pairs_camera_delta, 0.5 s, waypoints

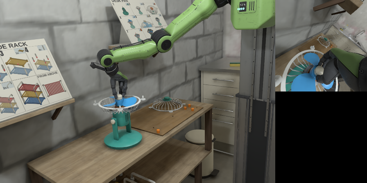R -95 18 1261, 3 98 20, 54 -19 82, 31, tips 14 24 124, 24 70 125, 6 69 126, -10 42 57. Base. Camera 613, -7 -96 -27

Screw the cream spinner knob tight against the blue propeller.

position x=+0 y=+0 z=+1 rotation rx=-7.0 ry=-49.4 rz=-10.8 grip=+18 thumb thumb_x=+0 thumb_y=-8 thumb_z=+0 index index_x=+0 index_y=+8 index_z=+0 middle middle_x=+0 middle_y=+10 middle_z=+0 ring ring_x=+0 ring_y=-2 ring_z=+9 | base forward=+0 left=+0 turn_left=+0.0
